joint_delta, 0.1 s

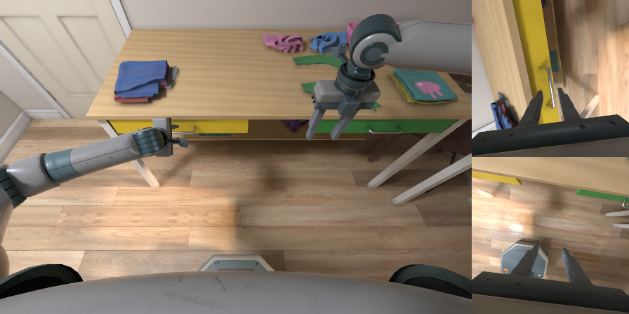R joints 96 51 -98 124 91 -85 72, 496 -243 908, 0 0 -100, 1 -100 0, 60. L joints 45 47 -75 112 12 -67 -16, 661 244 717, 71 -1 -70, -70 1 -71, 39. Torso joints 654. Base. Head 0 57. Camera 125 0 1366, 54 0 -84, 0 -100 0

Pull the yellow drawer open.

L499490500482498504501503 B500500500
